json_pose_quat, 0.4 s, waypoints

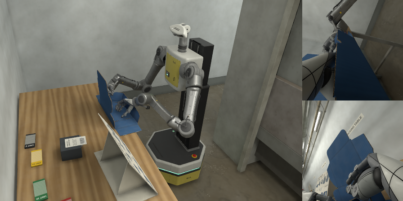R 586 -75 91, -4 99 -14, 86 11 50, 0, tips 17 44 134, 25 60 136, 6 60 135, -12 61 131. L 563 94 19, 64 -4 -77, -6 99 -10, 60, tips 12 -13 134, 25 -89 136, 7 -89 135, -11 -90 132. Base. Camera 1030 1543 1009, -38 -78 -50, -91 41 5
{"right": {"position": [0.586, -0.075, 0.091], "rotation": [0.338, -0.361, -0.665, -0.560], "gripper": 0.000, "thumb": [0.017, 0.044, 0.134], "index": [0.025, 0.060, 0.136], "middle": [0.006, 0.060, 0.135], "ring": [-0.012, 0.061, 0.131]}, "left": {"position": [0.563, 0.094, 0.019], "rotation": [0.341, -0.048, 0.938, -0.038], "gripper": 0.060, "thumb": [0.012, -0.013, 0.134], "index": [0.025, -0.089, 0.136], "middle": [0.007, -0.089, 0.135], "ring": [-0.011, -0.090, 0.132]}, "base": [0.000, 0.000, 0.000]}

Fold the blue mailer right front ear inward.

{"right": {"position": [0.586, -0.073, 0.090], "rotation": [0.350, -0.376, -0.656, -0.553], "gripper": 0.012, "thumb": [0.016, 0.033, 0.135], "index": [0.025, 0.064, 0.135], "middle": [0.006, 0.064, 0.135], "ring": [-0.012, 0.064, 0.131]}, "left": {"position": [0.564, 0.095, 0.009], "rotation": [0.335, -0.047, 0.941, -0.035], "gripper": 0.045, "thumb": [0.013, -0.018, 0.133], "index": [0.027, -0.084, 0.136], "middle": [0.006, -0.089, 0.136], "ring": [-0.011, -0.089, 0.132]}}
